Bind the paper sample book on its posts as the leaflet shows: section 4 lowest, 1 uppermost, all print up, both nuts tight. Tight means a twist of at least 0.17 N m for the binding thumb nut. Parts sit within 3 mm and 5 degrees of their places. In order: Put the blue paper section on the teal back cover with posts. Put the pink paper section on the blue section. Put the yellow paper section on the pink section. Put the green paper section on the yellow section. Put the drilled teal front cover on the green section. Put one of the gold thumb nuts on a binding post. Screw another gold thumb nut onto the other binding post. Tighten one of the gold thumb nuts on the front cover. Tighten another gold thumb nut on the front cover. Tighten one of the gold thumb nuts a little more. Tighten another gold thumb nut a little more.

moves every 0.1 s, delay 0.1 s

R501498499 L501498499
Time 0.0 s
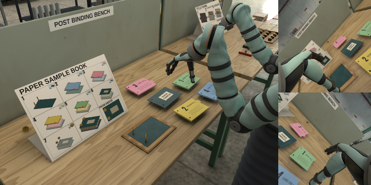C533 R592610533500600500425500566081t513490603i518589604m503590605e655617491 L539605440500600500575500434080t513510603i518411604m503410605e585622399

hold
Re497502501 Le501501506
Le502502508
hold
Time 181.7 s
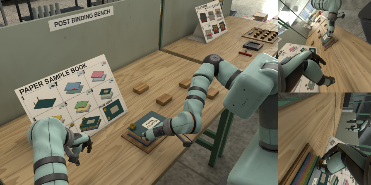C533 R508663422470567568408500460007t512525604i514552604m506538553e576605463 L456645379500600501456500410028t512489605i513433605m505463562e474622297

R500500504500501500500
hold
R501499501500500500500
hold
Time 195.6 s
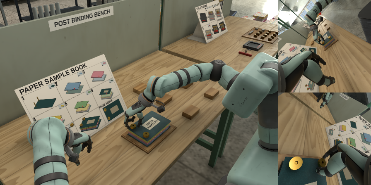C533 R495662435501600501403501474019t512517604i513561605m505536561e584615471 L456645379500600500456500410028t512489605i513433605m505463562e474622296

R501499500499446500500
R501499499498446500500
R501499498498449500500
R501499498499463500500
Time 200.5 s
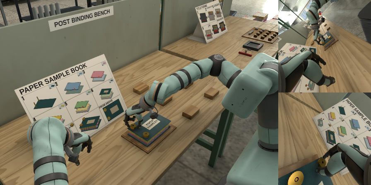C533 R494662435501600501403500524018t512518605i512560605m505537557e581607467 L456645379500600500456500410028t512489605i513433605m505463562e474622296

R501499500499446500500m500500502
R501499500499446500500m500500502
R501499500498446500500
R501499500498446500500
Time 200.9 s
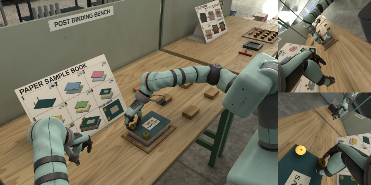C533 R494662435501600502422502437019t513517605i512561605m505536561e582619470 L456646379500600500456500410028t512489605i513433605m505463562e474622296

R501498499499449500500
R502498498499463500500
R502499498499479500500
R502499499500491499500
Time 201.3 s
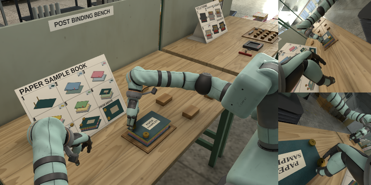C533 R494662435499600500476500403019t513517605i512561605m506536562e571626461 L456646379500600500456500410028t512489605i513433605m505463562e474622296

hold
hold
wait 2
Rt500506500i500495500
R503498500500501501500
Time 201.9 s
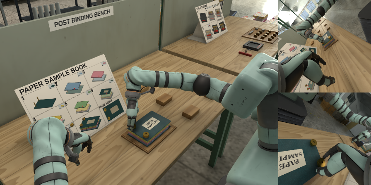C533 R494662435500600500481500402019t513517605i512561605m506536562e568626459 L456646379500600500456500410028t512489605i513433605m505463562e474622296

R503498500500503501500
R502498500500506500500i500495500
R502498499500512500500t501500500
R502499499500520500500t500501500i500499500
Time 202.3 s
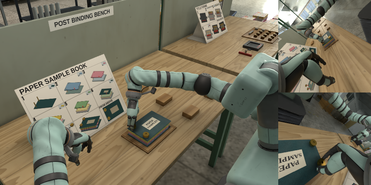C533 R495662435500600500476500403012t512522605i512556605m506536562e570626460 L456646379500600500456500410028t512489605i513433605m505463562e474622296

R502499500500532500500t501507498i501497499
R502498501500542500500t501512497i501493498m500500498
R502498501499547501500t502513497i501490497m500500497
R501498500499548501500i501490497
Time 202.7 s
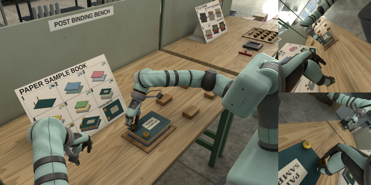C533 R495662435501600501435501424010t512523604i513556605m506537562e579624468 L456646379500600500456500410028t512489605i513433605m505463562e474622296

R501498500500547501500i502489497m500500497
R501498500500547500500
R502498500500548500500m500500497
R502498500500548501500t503510497
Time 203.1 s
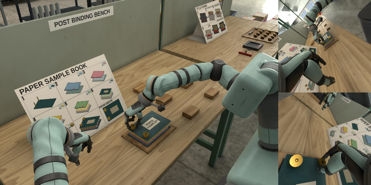C533 R494662435501600500401501487009t511524604i514555605m506537558e584613470 L456645379500600500456500410028t512489605i513433605m505463562e474622296

R501498500500548501500
R501498500500548500500m500500498
R502498500501548499500
R502498500501548499500
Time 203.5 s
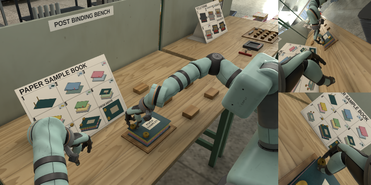C533 R494662435500600499413500549009t511524604i514555605m506537556e576603462 L456646379500600500456500410028t512489605i513433605m505463562e474622296

R502497500501548500500t503510498i500490497m500501498
R502497500501548499500
R502498500501548499500
R502497500501544499500
